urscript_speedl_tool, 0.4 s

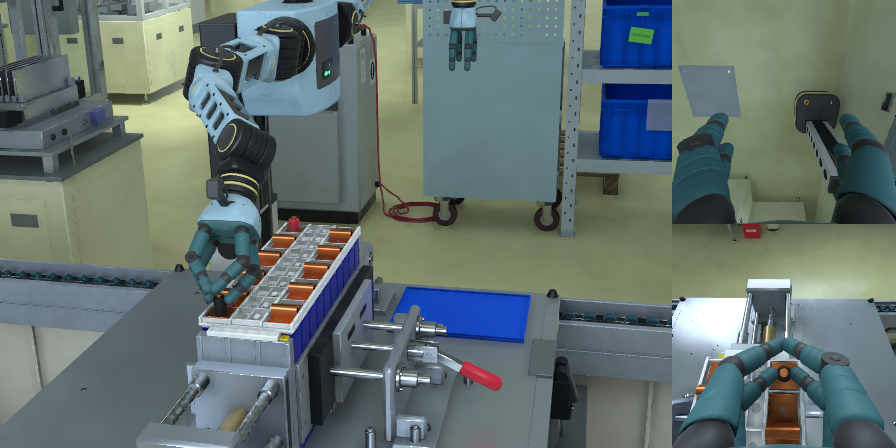R -177 492 1163, -16 71 -69, -97 0 23, 0, tips 18 -6 130, 19 5 131, -19 14 130, -19 -15 130. L 304 397 2349, 0 100 0, -25 0 -97, 112, tips 19 66 131, 19 -66 131, -19 -66 131, -19 66 131. Base. Camera 734, -1 33 94, 100 3 0

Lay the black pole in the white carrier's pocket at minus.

speedl(in_tool([-0.005, -0.001, 0.003, 0.00, 0.00, 0.00]), a=5) # right
rq_move(255) # right
set_thumb([0.000, 0.000, 0.000]) # right
set_index([0.000, 0.000, 0.000]) # right
set_middle([0.000, 0.000, 0.000]) # right
set_ring([0.000, 0.000, 0.000]) # right
speedl(in_tool([0.000, 0.000, 0.000, 0.00, 0.00, 0.00]), a=5) # left
rq_move(0) # left
set_thumb([0.000, 0.000, 0.000]) # left
set_index([0.000, 0.000, 0.000]) # left
set_middle([0.000, 0.000, 0.000]) # left
set_ring([0.000, 0.000, 0.000]) # left
set_base([0.000, 0.000, 0.000])
